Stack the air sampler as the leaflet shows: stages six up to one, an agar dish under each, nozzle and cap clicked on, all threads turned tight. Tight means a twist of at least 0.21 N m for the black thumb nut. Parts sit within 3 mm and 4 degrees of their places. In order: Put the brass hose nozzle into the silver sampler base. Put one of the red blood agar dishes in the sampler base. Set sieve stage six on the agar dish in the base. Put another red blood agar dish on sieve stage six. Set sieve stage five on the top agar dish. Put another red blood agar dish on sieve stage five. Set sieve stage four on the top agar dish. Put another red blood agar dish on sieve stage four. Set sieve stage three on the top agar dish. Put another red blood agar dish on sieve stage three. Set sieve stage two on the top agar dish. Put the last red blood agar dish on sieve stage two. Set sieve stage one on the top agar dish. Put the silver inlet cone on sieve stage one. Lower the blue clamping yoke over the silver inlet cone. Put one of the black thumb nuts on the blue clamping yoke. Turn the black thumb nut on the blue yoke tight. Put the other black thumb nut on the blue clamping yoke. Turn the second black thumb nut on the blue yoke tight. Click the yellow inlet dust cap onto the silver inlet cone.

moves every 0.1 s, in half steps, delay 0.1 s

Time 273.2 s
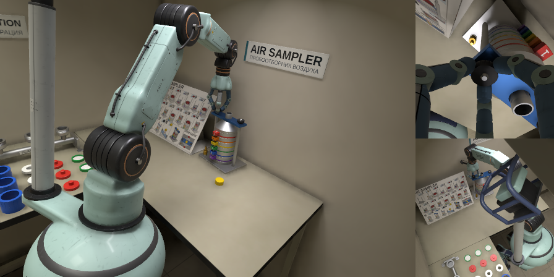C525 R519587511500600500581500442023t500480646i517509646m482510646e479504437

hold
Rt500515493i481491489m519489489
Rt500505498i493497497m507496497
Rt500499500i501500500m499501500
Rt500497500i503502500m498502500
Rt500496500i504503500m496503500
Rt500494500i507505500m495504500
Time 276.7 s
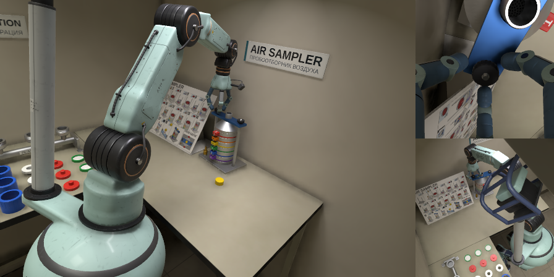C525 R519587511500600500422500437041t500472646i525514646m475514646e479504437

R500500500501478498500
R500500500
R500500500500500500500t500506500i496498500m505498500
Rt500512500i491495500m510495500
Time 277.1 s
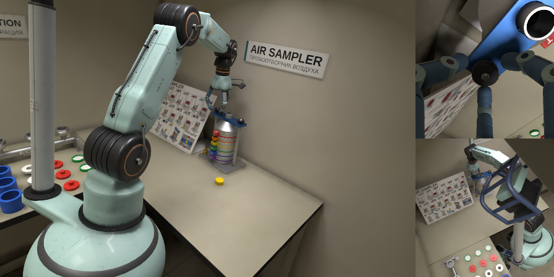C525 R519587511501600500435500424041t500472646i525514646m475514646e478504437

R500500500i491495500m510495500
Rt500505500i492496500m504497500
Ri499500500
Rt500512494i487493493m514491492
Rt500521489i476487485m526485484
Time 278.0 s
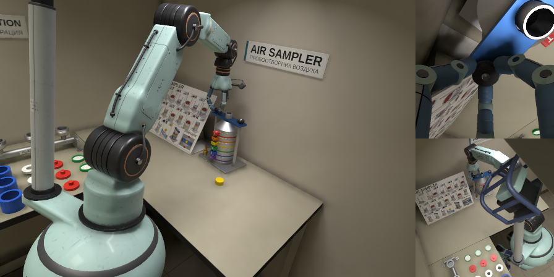C525 R519587511500600500430500428023t500482646i517509646m482511646e478504437

R500500500500600500500
R500500500500602500500t500522488i475486483m526483482
R500500500500604500500t500524486i472484480m529482479
R500500500500604500500t500526484i469483477m532480476
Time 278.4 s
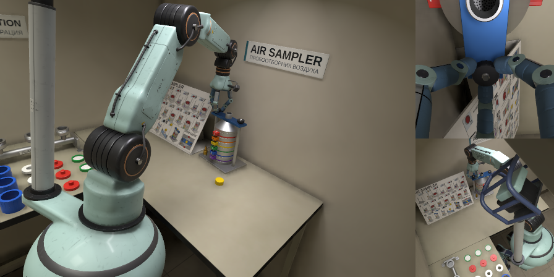C525 R519587511500600500400500493023t500482646i517509646m482511646e478504437

R500500500500602500500
R499500502499602502500t500526485
R499500502499602502500
R499500502500602500500
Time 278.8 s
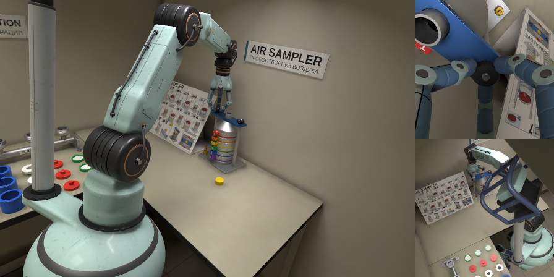C525 R519587511500600499418500557023t500482646i517509646m483511646e479504437

R499500502500602500500
R501500503500602500500
R501500503500604500500
R501500503500604500500
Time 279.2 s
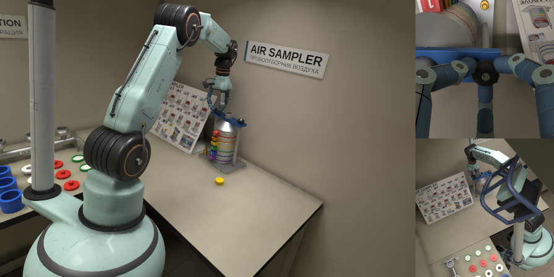C525 R519587511500600499490501599023t500482646i518509646m483511646e479504437

R501500503500604500500i468484477m530480477
R501500503500602500500
R504500501500604500500
R504500501500596500500
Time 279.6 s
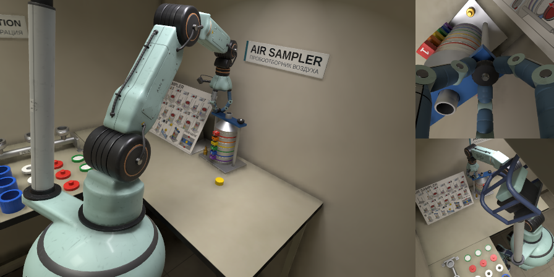C525 R519587511500600499563501578023t500482646i517509646m483510646e479504437

R504500501500568500500
R504500501501540498500
R504500501501524498500
R504500501500522500500i467488477m530479477
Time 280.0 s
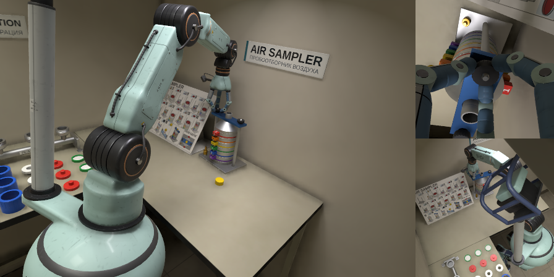C525 R519587511500600500590500543023t500482646i519506645m483511646e478504437

R504500501502522501500
R504500501502522501500i465490477m528477477
R504500501500520500500
R504500501501520498500
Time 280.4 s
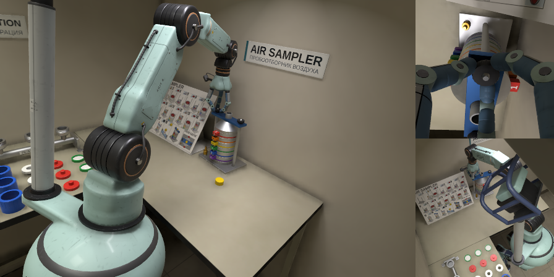C525 R519587511499600500596501528023t500482646i519505645m485512646e479504437

R504500501501522498500i464492477m527475477
R504500501500522500500
R504500501500522500500i464493477m526474477
R504500501500522500500
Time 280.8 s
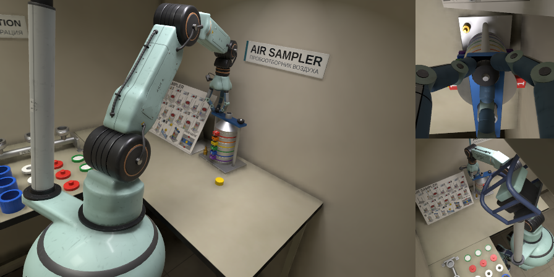C525 R519587511499600500599501512022t500482646i519505645m485512646e478504437

R504500501500522500500i463494477
R504500501500522500500
R504500499501522498500t501526484i463496477m526473477
R504500499501522498500
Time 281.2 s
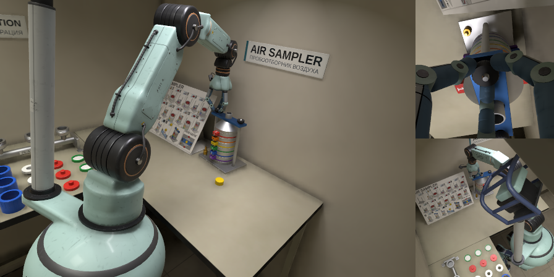C525 R519587511499600500600501497022t500482646i519504645m484512646e479504437

R504500499500524500500t501526484m525472476
R504500499500524500500t501526485i462497477m525471476
R504500499500522500500
R504500499500522500500
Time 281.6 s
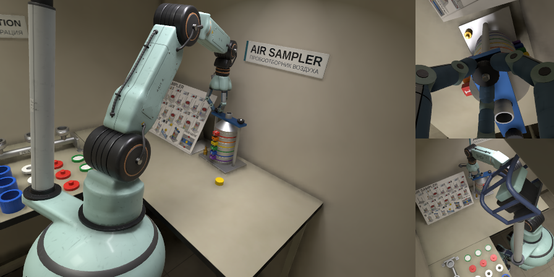C525 R519587511500600500598500481022t500482646i519505645m484512646e478504437

R504500499500524500500t501525485i462499477
R504500499501524498500t501526485m525470476
R504500499501524498500
R504500499500524500500
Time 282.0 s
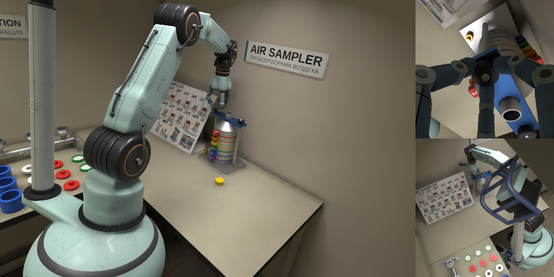C525 R519587511500600500594500465022t500482646i517509645m484512646e478504437

R504500499500524500500
R503500499500524500500
R503500499500524500500t501527484i464494477m524469476
R503500499500522500500
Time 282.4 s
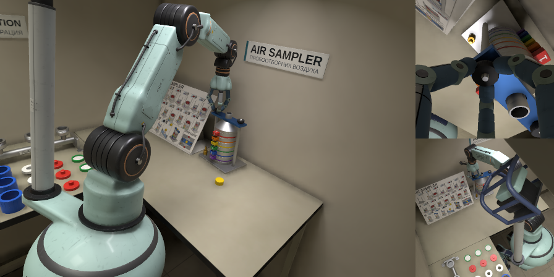C525 R519587511500600500587500451022t500482646i517509645m484512646e478504437

R503500499500516500500
hold
Rt501526484
Rt501526484m523469476
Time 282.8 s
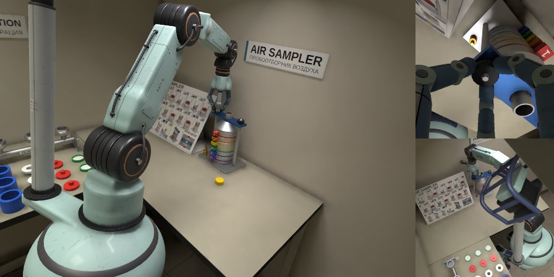C525 R519587511500600500583501444023t500481646i518508645m484512646e478504437

Rt501521489i471492483m521476482
Rt500507497i490498496m507492496
Rt500499500i501501500m499500500
Rt500497500i502503500m497501500
Rt500496500i503504500m495502500
Rt500493499i505506500m492502500
Rt500492500i505504501
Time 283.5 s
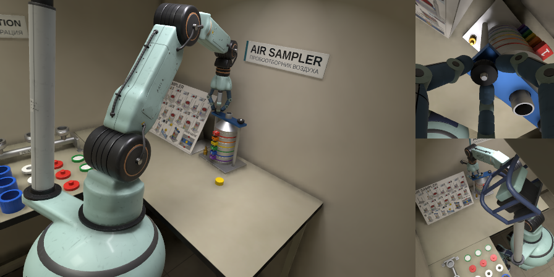C525 R519587511500600500582500443031t500477646i521511646m481514646e478504437

Rt500495500m496500501
Rt500499501i501501501
Rt500501500
Rt500501500
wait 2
R500486500t500495500i504503500m495502500
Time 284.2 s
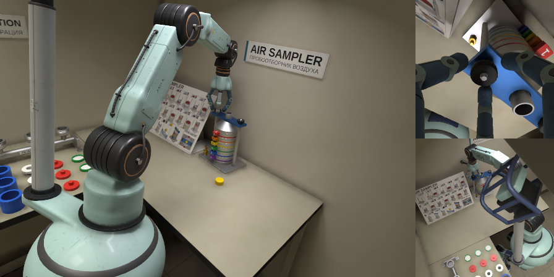C525 R519587511500600500582500443041t500472646i525514647m476514647e479504437

R497472497
R486466485i504502500
R477466474
R476470457
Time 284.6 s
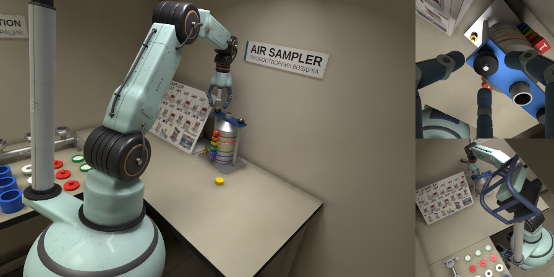C525 R518582510500600500582500443049t500467647i528517647m472516647e477502434

R482480444
R500490429
R515498414
R524512405
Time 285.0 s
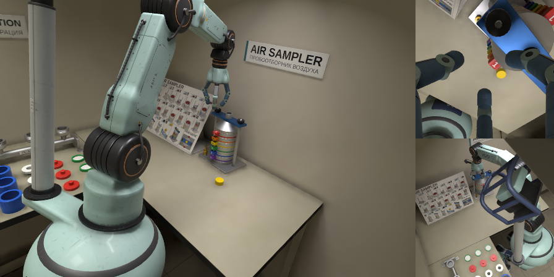C525 R515578498500600501582500443051t500467646i529517647m471516647e472495424

R523528409
R522554419498500499500
R517574434
R515588446
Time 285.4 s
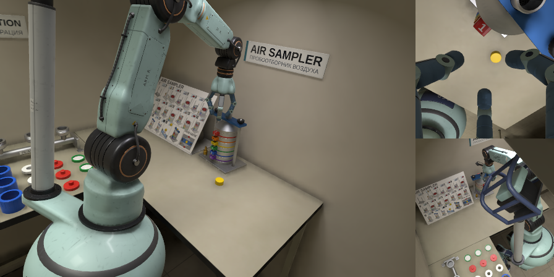C525 R519584478500600501582501443051t500467646i529517647m471516647e469490414

R513594454
R512598456
R511596457
R511594457
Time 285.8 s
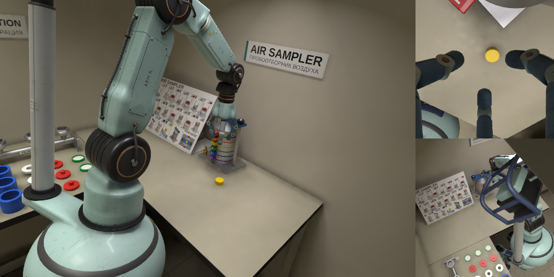C525 R522604467500600500582500443051t500467646i529517647m471516647e473492416

R511594457
R510582461
R506568468
R505548477
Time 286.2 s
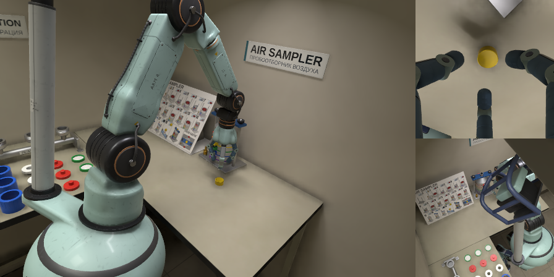C525 R524624458500600500582500443051t500467646i529517647m471516647e480496421

R505534485
R502518492
hold
hold
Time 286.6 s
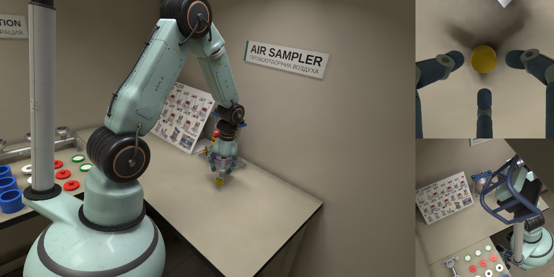C525 R525632455500600500582500443051t500467646i529517647m471516647e485499423

hold
R499510497
R497520497
R497526497
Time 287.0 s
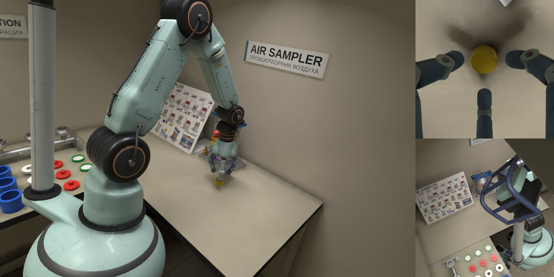C525 R525634454500600500582500443051t500467646i529517647m471516647e485499424

R499528497
R499526497
R498522499
R500512500
